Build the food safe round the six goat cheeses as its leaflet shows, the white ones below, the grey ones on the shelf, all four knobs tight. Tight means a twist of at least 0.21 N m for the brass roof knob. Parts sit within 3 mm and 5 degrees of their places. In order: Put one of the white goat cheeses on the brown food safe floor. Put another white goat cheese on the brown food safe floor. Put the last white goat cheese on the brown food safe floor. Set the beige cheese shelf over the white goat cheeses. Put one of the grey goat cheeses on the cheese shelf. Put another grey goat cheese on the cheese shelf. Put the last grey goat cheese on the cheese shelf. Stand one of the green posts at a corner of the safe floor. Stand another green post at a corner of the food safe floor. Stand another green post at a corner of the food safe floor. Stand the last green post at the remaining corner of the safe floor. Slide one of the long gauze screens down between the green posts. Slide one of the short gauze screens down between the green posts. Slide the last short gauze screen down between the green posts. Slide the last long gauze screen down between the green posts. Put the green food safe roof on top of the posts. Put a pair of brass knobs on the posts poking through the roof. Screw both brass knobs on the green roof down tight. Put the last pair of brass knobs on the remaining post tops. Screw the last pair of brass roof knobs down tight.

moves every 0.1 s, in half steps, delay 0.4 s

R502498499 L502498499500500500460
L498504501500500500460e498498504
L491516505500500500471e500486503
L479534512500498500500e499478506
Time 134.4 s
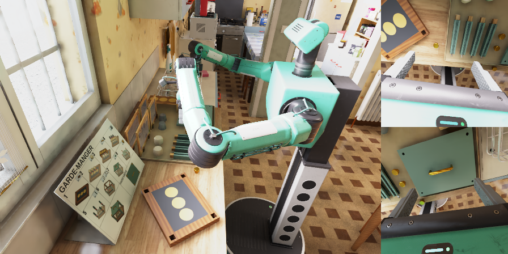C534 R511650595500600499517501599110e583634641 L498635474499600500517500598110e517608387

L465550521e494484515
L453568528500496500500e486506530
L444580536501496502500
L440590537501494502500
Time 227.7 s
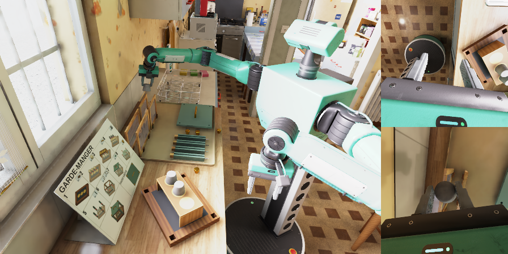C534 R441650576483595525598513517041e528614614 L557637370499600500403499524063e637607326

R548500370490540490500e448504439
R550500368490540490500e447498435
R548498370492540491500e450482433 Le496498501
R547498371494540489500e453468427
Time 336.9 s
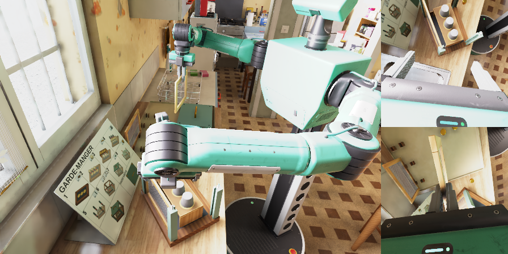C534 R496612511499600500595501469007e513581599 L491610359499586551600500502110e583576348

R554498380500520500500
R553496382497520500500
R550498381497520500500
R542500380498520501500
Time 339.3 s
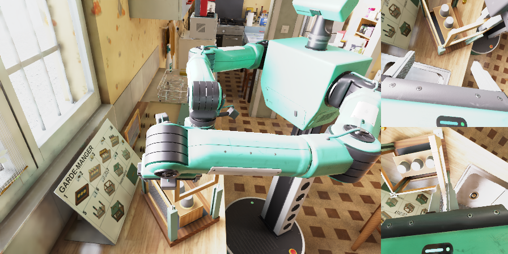C534 R511620384500600501551501414007e514575477 L491610359499586552600500502110e584576347

R501498507
R499498508
R501498507
hold
hold
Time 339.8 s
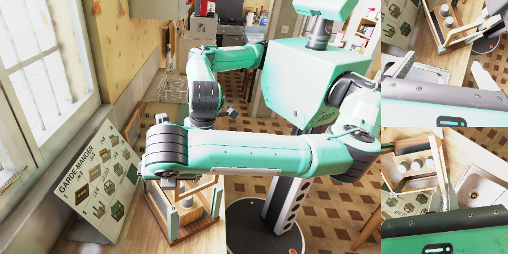C534 R511620383500600501552501414007e514575477 L491610358499586552600500502110e584576347

R504502505
R504508505
R502516506
R502524506499500498500
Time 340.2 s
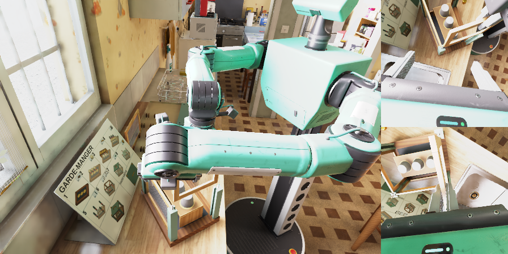C534 R511620384500600501551501414007e514575477 L491610358499586552600500502110e584576347

R504528505
R504528505
R504524505
R504520505
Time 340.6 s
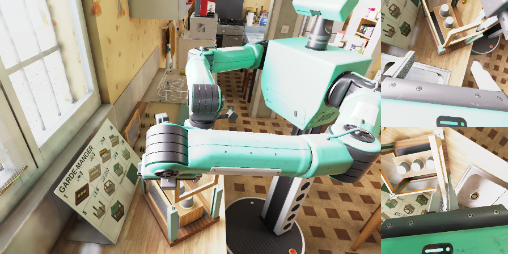C534 R511624384500600501551500414007e513577478 L491610358499586552600500502110e584576347

R501512504
R501506504
R501502504
hold
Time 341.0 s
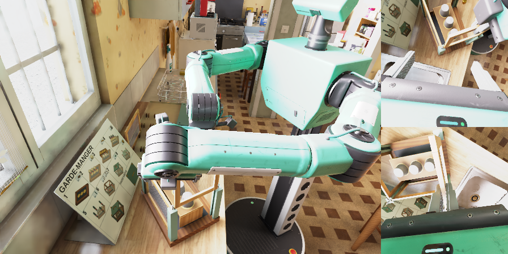C534 R512629384501600500551500414007e513579478 L491610358499586552600500502110e584576347

hold
hold
R501506504
R501520504
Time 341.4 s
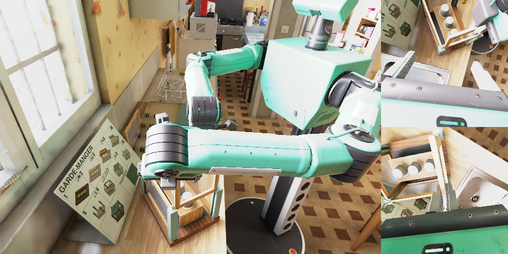C534 R512631384501600500551500414007e512581478 L491610358499586552600500502110e584576347

R501540504
R503552503
R503562503498498501500
R503566503
R501566504
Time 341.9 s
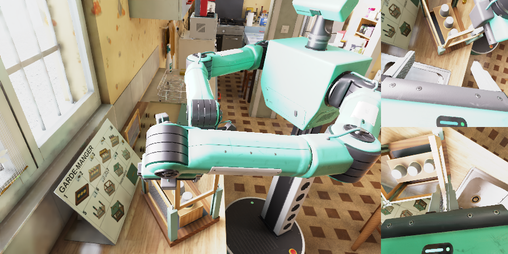C534 R511634384501600500551500414007e512582478 L491610358499586552600500502110e584576347

R504566505
R502566506
R503562503
R503552503
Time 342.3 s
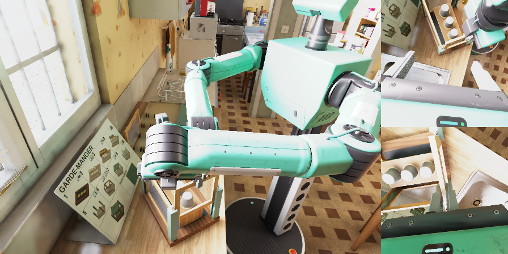C534 R511648384500600500552500415007e512589479 L491610358499586552600500502110e584576347

R503542503
R503532503
R501524504
R501514504
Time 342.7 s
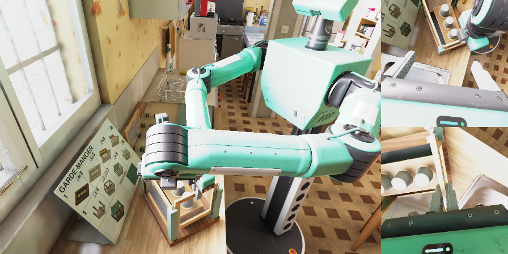C534 R511663384500600500552500415007e514598478 L491610358499586552600500502110e584576347

R501508504
R503502503
hold
hold
